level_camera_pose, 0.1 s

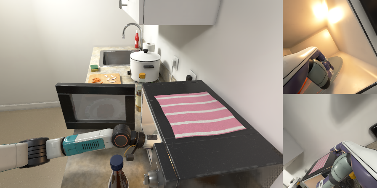R -30 240 77, 5 10 99, 99 -15 -4, 93, tips 15 -10 122, 21 103 119, 4 105 123, -13 105 119, -28 101 98. L 137 556 431, 60 79 -14, -80 58 -15, 0, tips 22 -45 80, 18 -50 119, 6 -36 88, -9 -32 79, -19 -33 70. Camera 1524, 1 52 85, 100 -3 0
R493560269505510599599485496093t500500500i500500500m500500500r500500500l500500500 L534639358560579486420558485000t500500500i500500500m500500500r500500500l500500500

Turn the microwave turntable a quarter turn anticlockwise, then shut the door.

L532636358560578485420558484000t499500500i500503499m500500499l500500501
